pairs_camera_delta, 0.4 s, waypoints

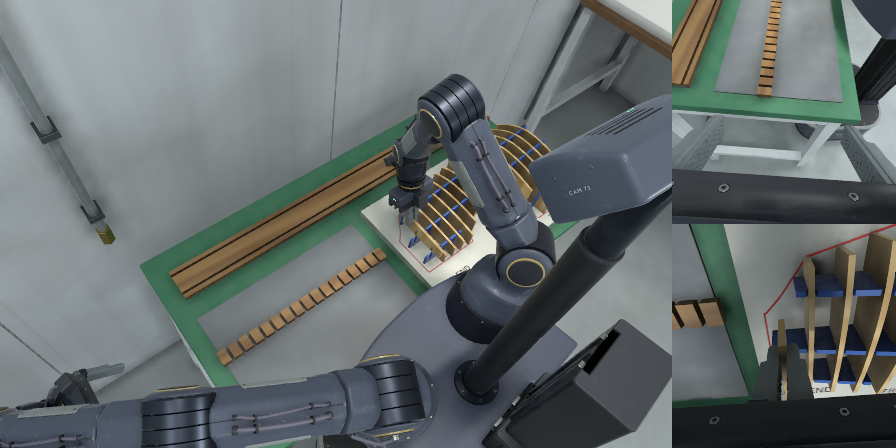R 197 -10 1356, 10 72 69, 79 -48 38, 5. L -375 313 948, 57 -1 82, 61 67 -42, 110. Base. Camera 1191, 5 -56 -83

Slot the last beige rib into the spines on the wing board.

R: position x=+0 y=+4 z=+4 rotation rx=+0.0 ry=-0.1 rz=+0.0 grip=-5 | L: position x=+0 y=+0 z=+0 | base forward=+0 left=+0 turn_left=+0.0
